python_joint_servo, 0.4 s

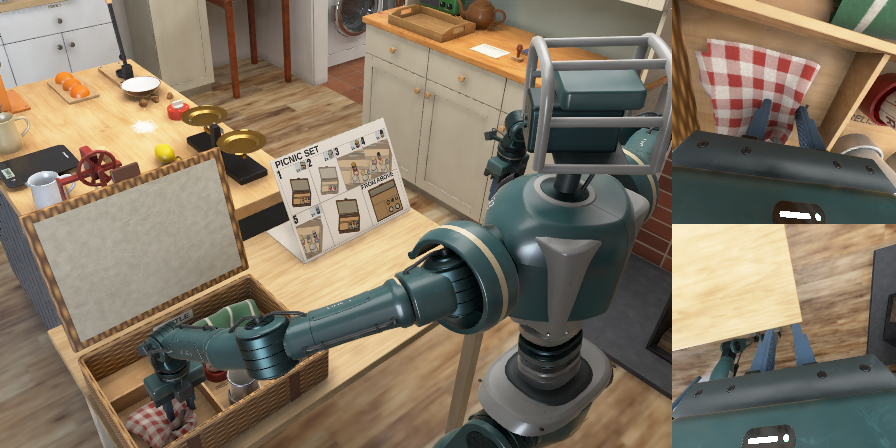R joints 80 79 -83 127 84 -86 48, 363 -319 232, 9 1 -100, 1 -100 -1, 24. L joints 60 67 -93 56 97 -58 -10, 420 584 25, 1 2 -100, 3 -100 -2, 35. Torso joints 459. Base. Camera -393 827 1102, 63 -50 -60, -62 -78 1
right.servo_j([1.405, 1.374, -1.443, 2.215, 1.459, -1.494, 0.835])
right.gripper.move(0.024)
left.servo_j([1.054, 1.169, -1.615, 0.984, 1.685, -1.013, -0.178])
left.gripper.move(0.035)
torso.move(0.459)
base.move(0.000, 0.000, 0.000)

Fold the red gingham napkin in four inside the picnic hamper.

right.servo_j([1.407, 1.371, -1.442, 2.215, 1.461, -1.498, 0.837])
left.servo_j([1.039, 1.158, -1.595, 0.915, 1.726, -1.024, -0.254])
left.gripper.move(0.000)
